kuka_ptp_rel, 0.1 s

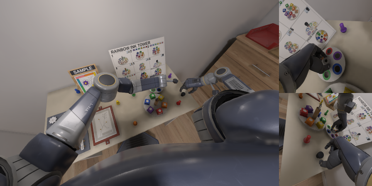R joints 99 70 -102 78 113 -70 -90, 350 -446 57, 1 2 -100, 49 87 3, 31, tips 15 15 124, 15 78 125, 6 43 74, -10 40 66, -21 39 59. L joints -36 73 -105 38 49 -55 82, 484 -266 29, 2 -1 -100, -97 26 -2, 12, tips 15 -28 124, 15 -66 125, 6 -44 71, -10 -40 62, -21 -39 56. Torso joints 613. Base. Head -15 60. Camera 97 -22 657, 48 -13 -87, -26 -96 0

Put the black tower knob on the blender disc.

L: PTP_REL {A1 2.26, A2 1.00, A3 0.20, A4 3.13, A5 0.24, A6 1.13, A7 -3.18}
L: GRIP(0.0)
